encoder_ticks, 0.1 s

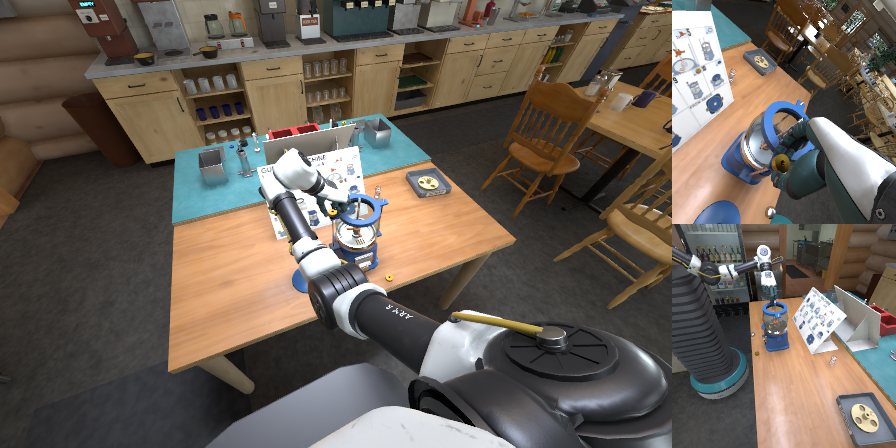R joints 42 -9 60 -44 -104 87, 565 -256 288, 1 1 -100, -3 -100 -1, 23, tips 14 27 124, 24 65 125, 6 65 124, -10 43 56, -22 42 51. Torso joints 459. Base. Head -25 48. Camera 64 -35 839, 61 -28 -74, -42 -91 0
2531,1947,2736,1547,870,3041,23,14,27,124,24,65,125,6,65,124,-10,43,56,-22,42,51,459,0,0,2048,1765,2594

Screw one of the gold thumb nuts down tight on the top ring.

2425,1954,2933,1603,1007,2683,34,14,21,124,24,71,125,6,72,124,-10,41,59,-22,41,54,459,0,0,2048,1766,2595
